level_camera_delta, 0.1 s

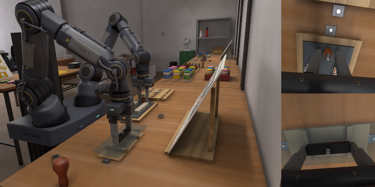R -75 319 661, -1 100 0, 38 0 92, 90. L 2 323 1079, -1 100 0, 94 1 -35, 29. Base. Camera 361, -1 26 97, 100 4 0

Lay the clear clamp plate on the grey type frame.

R502474519500500500489 L501470504500497499500 B500500500
